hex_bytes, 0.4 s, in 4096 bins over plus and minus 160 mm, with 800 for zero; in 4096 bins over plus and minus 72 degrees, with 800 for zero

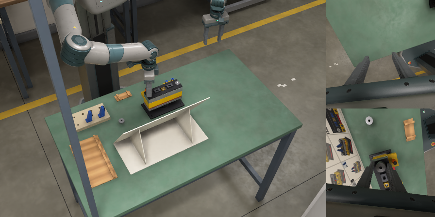R -43 1352 1241, 0 100 0, -8 0 100, 38. L 289 1319 1582, 0 100 0, -96 0 -29, 68. Base. Camera 1506, 1 77 64, 100 -2 0

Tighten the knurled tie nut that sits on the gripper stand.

7FA8007FE7FB803A31CDB800800800800800800781800800800
